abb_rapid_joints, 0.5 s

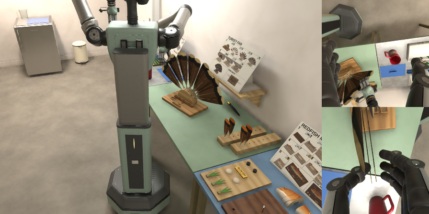R joints 109 21 -132 91 -71 31 24, 495 -210 258, -31 -12 -94, -60 80 9, 16, tips 0 -18 145, 23 16 147, 0 16 147, -23 16 147. L joints 151 30 -128 106 -76 48 -17, 479 200 563, 0 0 -100, 99 16 0, 126, tips 0 76 145, 23 -74 147, 0 -74 147, -23 -74 147. Torso joints 940. Base. Camera -1522 -188 1120, 84 0 -54, 2 -100 1
T_ROB_R: MoveAbsJ [109.1,21.3,-131.6,90.6,-70.6,30.8,24.0], vmax, fine, tool0;
T_ROB_R: g_MoveTo 15.7;
T_ROB_R: Set_thumb [0.0,-17.5,144.8];
T_ROB_R: Set_index [23.0,15.7,146.9];
T_ROB_R: Set_middle [0.0,15.8,147.1];
T_ROB_R: Set_ring [-23.0,15.9,146.7];
T_ROB_L: MoveAbsJ [151.1,30.1,-127.8,105.6,-76.3,48.1,-17.1], vmax, fine, tool0;
T_ROB_L: g_MoveTo 126.1;
T_ROB_L: Set_thumb [0.0,75.7,144.9];
T_ROB_L: Set_index [23.0,-74.1,146.5];
T_ROB_L: Set_middle [0.0,-74.1,146.5];
T_ROB_L: Set_ring [-23.0,-74.1,146.5];
Set_torso [940.1];
Set_base [0.0,0.0,0.0];

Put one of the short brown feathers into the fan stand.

T_ROB_R: MoveAbsJ [111.8,18.9,-130.2,88.3,-73.7,34.7,22.7], vmax, fine, tool0;
T_ROB_R: g_MoveTo 16.3;
T_ROB_R: Set_thumb [0.0,-17.7,144.8];
T_ROB_R: Set_index [23.0,15.3,146.9];
T_ROB_R: Set_middle [0.0,16.0,147.1];
T_ROB_R: Set_ring [-23.0,15.3,146.7];
Set_base [0.1,0.0,0.0];
